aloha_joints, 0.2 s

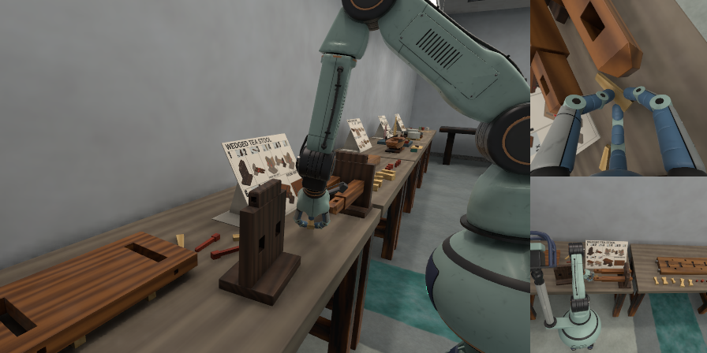R joints -7 36 130 -96 35 -12, 393 -87 57, 22 -53 -82, -32 75 -58, 18, tips 0 -15 147, 16 8 148, -16 8 148. Torso joints 286. Base. Camera 82 691 399, 51 -83 -25, -85 -53 4
[-0.127, 0.624, 2.272, -1.672, 0.610, -0.210, 0.13, 0.000, -0.015, 0.147, 0.016, 0.008, 0.148, -0.016, 0.008, 0.148, 0.286, 0.000, 0.000, 0.000]

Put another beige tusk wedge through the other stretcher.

[-0.130, 0.590, 2.278, -1.626, 0.610, -0.262, 0.02, 0.000, -0.015, 0.147, 0.005, 0.007, 0.143, -0.005, 0.007, 0.143, 0.286, 0.000, 0.000, 0.000]
